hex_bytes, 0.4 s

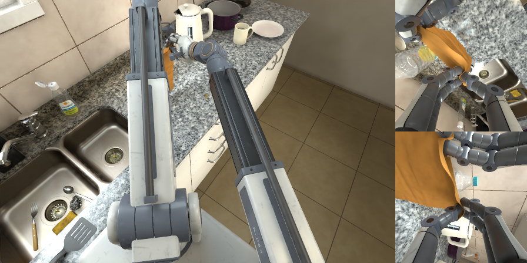R -103 479 731, -62 34 70, -22 -94 27, 0, tips 0 -5 147, 12 6 148, -12 6 147. L -173 476 657, -13 99 10, 13 12 -98, 0, tips 0 8 147, 12 -6 148, -12 -4 148. Camera 1634, 0 82 57, 100 0 0

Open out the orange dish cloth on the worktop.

800800800800800800FFF800800800800800800800800800800800800800800800FFA800800800800800800800800800
